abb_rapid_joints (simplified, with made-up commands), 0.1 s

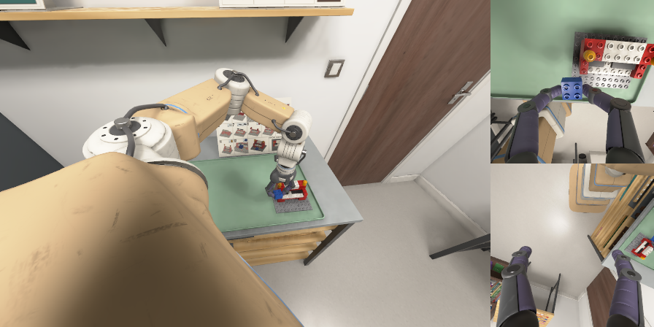R joints 149 27 -103 114 -83 53 85, 283 -200 456, 0 0 -100, 0 100 0, 126, tips 0 -74 146, 0 74 147. L joints 87 43 -107 101 -72 -6 -52, 365 309 104, -1 1 -100, 94 -34 -1, 27, tips 0 22 145, 0 -22 146. Torso joints 603. Base. Head 58 46. Camera 60 69 654, 37 59 -72, 84 -54 0
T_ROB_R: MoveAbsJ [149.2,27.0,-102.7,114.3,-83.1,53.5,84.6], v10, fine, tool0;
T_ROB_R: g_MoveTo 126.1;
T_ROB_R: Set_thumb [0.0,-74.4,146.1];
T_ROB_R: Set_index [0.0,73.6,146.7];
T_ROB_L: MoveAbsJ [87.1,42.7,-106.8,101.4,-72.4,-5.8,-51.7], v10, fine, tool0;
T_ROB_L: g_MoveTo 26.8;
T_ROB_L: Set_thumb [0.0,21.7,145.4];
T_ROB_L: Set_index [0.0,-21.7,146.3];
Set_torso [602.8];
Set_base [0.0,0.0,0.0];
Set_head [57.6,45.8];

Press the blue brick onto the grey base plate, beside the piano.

T_ROB_R: MoveAbsJ [149.1,27.0,-102.7,114.3,-83.1,53.5,84.6], v10, fine, tool0;
T_ROB_L: MoveAbsJ [84.7,33.0,-107.2,88.0,-69.8,-4.0,-57.8], v600, fine, tool0;
T_ROB_L: g_MoveTo 12.2;
T_ROB_L: Set_thumb [0.0,14.3,143.1];
T_ROB_L: Set_index [0.0,-10.4,142.7];
Set_base [-0.1,0.1,0.0];
